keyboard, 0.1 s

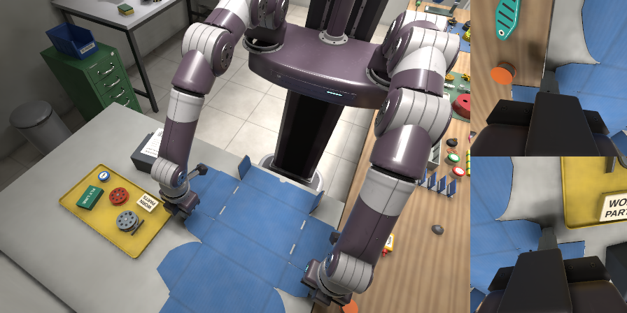R -147 694 310, 0 100 0, -86 0 51, 0. L 199 692 105, 0 100 0, -86 0 51, 0. Base. Camera 710, 0 80 60, 100 0 0

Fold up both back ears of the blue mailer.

R> d2 r4 s1 L> a2 r4 w2
